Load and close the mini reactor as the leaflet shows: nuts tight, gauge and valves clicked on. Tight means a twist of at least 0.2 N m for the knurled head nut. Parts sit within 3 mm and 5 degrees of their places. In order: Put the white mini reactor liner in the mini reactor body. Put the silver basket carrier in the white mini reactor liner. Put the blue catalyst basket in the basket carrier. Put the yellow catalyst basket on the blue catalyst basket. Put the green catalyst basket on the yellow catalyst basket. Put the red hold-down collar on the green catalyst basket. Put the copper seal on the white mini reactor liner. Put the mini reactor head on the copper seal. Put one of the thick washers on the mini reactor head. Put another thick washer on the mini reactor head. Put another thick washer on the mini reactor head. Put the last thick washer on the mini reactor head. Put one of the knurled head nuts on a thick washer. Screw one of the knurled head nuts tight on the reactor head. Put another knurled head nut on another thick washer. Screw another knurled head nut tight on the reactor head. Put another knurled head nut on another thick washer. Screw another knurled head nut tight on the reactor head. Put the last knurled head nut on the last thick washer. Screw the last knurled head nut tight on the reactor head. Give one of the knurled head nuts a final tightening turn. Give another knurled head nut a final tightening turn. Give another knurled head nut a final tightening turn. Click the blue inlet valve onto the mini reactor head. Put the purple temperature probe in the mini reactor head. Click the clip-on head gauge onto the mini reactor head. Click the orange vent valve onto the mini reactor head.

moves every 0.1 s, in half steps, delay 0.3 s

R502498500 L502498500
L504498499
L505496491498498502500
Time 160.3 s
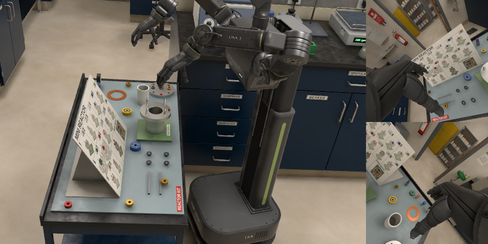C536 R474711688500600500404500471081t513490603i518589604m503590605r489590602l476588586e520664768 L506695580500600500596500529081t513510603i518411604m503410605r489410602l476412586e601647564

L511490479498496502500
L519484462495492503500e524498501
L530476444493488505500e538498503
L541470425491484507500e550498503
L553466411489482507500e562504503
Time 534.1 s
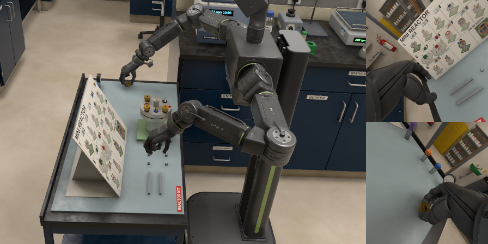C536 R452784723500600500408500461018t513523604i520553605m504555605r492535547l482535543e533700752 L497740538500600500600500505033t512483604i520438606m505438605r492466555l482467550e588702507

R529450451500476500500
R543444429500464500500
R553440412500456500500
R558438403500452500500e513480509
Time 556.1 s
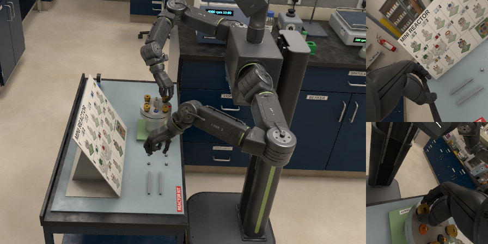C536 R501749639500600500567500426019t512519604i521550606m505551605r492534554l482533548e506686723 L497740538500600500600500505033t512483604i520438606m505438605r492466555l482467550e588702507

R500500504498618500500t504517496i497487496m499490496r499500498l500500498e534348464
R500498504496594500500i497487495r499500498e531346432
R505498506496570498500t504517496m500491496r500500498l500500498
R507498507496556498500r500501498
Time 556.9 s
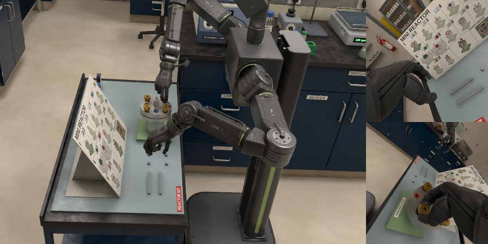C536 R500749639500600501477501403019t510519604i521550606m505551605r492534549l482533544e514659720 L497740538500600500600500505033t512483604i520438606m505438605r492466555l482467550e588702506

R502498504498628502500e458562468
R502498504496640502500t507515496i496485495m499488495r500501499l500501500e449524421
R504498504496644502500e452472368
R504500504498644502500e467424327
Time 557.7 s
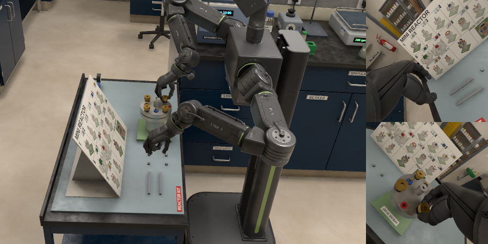C536 R499749640502600499401502488019t513521604i520552607m504551605r492536547l482535543e505669710 L497740538500600500600500505033t512483604i520438606m505438605r492466555l482467550e588702507

R506498501502646502500e517488398
R506500501500644502500t502513496i496487495m500492496e512502422
R506500499500610500500t501506499i498495499m500497499e514496440
R506500499500564500500t501500500i500501500m499500500
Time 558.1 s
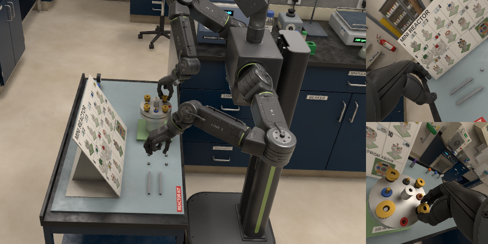C536 R499749641500600500422500562018t513520604i522551607m505551605r492536547l482535543e509654682 L497740538500600500600500505033t512483604i520438606m505438605r492466555l482467550e588702507

R506500499500494500500t501500500i501502500m499501500e496506502
R504500500500432500500t501499500i500502500m500501500e486512534
R502500500500388500500t501498500i499502500m500502500e496492541
R502500500500368500500t500495500i499504499m500505500
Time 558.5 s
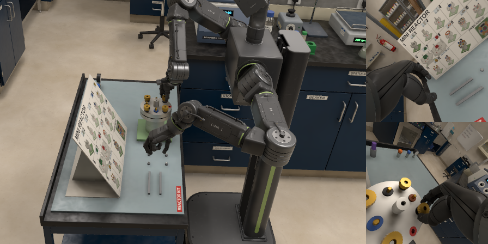C536 R500749641500600500466500594021t513519604i522553607m505553606r492536547l482535543e510653672 L497740538500600500600500505033t512483604i520438606m505438605r492466555l482467550e588702507

R502500498500362500500i499509498m500508499r500500503l500499503
R506498499500360500500t499499500i499507499r500498505e500490589
R506498499500358500500t500502500i499503500m500503500r500499503l501498503e488516626
R504498502500358500500t500502500r500498503l501499503
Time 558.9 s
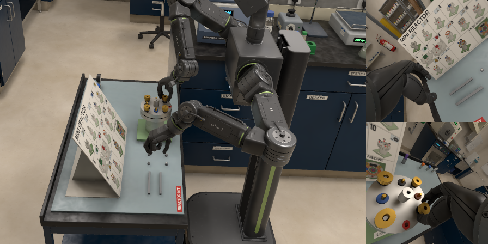C536 R499749640500600500420500560028t513516604i521557606m505557605r492536547l482535543e510653677 L497740538500600500600500505033t512483604i520438606m505438605r492466555l482467550e588702507

R504498502498358500500r500498503l500500503e498546665
R504498502498358500500e507568678
R504498504498358500500r500500502e519580673
R503500506498360500500l500500501e525566636
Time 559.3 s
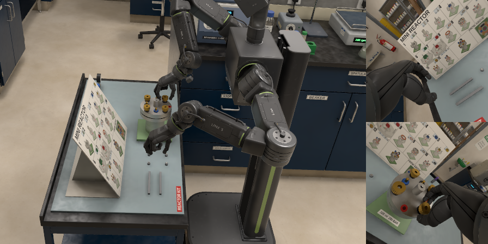C536 R500749640501600501401501487032t513517604i520562606m505562605r492534552l482533548e509653693 L497740538500600500600500505033t512483604i520438606m505438605r492466555l482467550e588702507

R500498504496386502500r500501501l501500501e523536584
R498496502494418503500e516512540
R498496498496446500500e509492509
R500498498498460500500
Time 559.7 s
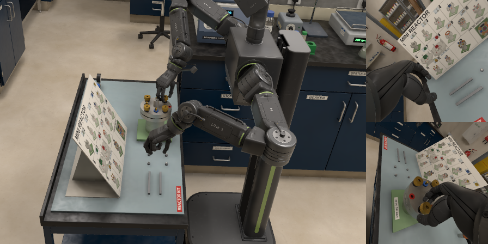C536 R501750640501600503439503421032t513517604i520562606m505561605r492533555l482533549e511663719 L497740538500600500600500505033t512483604i520438606m505438605r492466555l482467550e588702507

R502500500500464500500
R504500504500464498500e508434443
R502498502500466500500e507436439
R500498500498468502500
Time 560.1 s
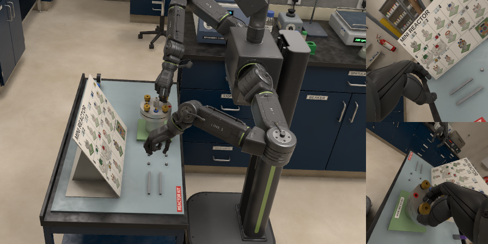C536 R500749640500600501468501405032t513517604i520562606m505561605r492534555l482533550e513663723 L497740538500600500600500505033t512483604i520438606m505438605r492466555l482467550e588702507

R496498498498456504500e484592558
R498500502500434502500
R499500510500410498500t500502500i500496499m500498500
R501498512500388498500t499500500i500493499m500495500
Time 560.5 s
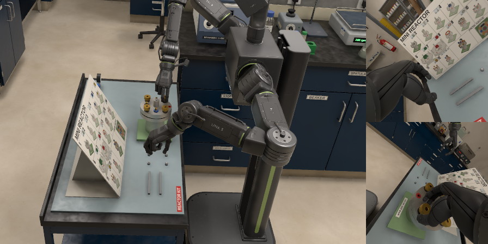C536 R500749639500600501487501401032t513517604i520562606m505561605r492534555l482533550e514655716 L497740538500600500600500505033t512483604i520438606m505438605r492466555l482467550e588702507

R505496506498376496500i500494500
R506496501496400498500i500496500m500495500
R506496499t500501500i499500500m501500500
Rt501506499i499498499m500498499e493508489
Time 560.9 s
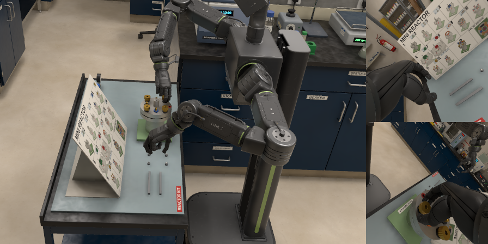C536 R500750640499600502534502406027t513517604i520557605m505558605r492534555l482533550e510677727 L497740539500600500600500505033t512483604i520438606m505438605r492466555l482467550e588702507

R502498504500492500500t501513498i499495499m500495498r500500498l500500498
Rt501518496i499492498m500492497
Rr500500497l500500498
Rt502516496i499492498m500491497l500500498
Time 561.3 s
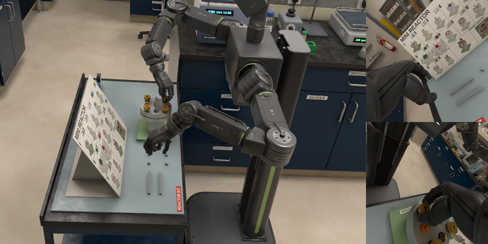C536 R500749640500600500564500423023t513520604i519555605m505556605r492534555l482533550e506685724 L497740538500600500600500505033t512483604i520438606m505438605r492466555l482467550e588702507

Rt502516495r500500498
R502500500500520500500m499491497r500500498l500500498
R502500500500560502500r500500498e519476526
R502500500500596502500e530448535
R502500498498610502500r500500498l500501498e533420523
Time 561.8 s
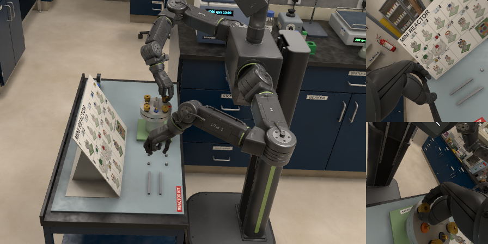C536 R500749640500600500565500424019t513522604i519553605m506554605r492534552l482533547e506685723 L497740538500600500600500505033t512483604i520438606m505438605r492466555l482467550e588702507

R502500498498608500500
R502500500496598500500e524378463
R506500499498586498500t500517495r499501499l500501499e515422474
R506500501496578498500e507496507
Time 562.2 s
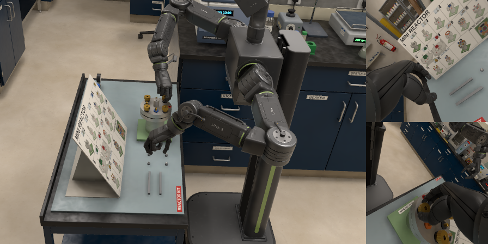C536 R500749640499600502529502404019t514522604i519553605m505554605r492534550l482534545e510678727 L497740538500600500600500505033t512483604i520438606m505438605r492466555l482467550e588702507

R504500502496576498500
R500500502498590500500
R498498502498612502500r500501499l500500499
R498498502498630502500e460556462
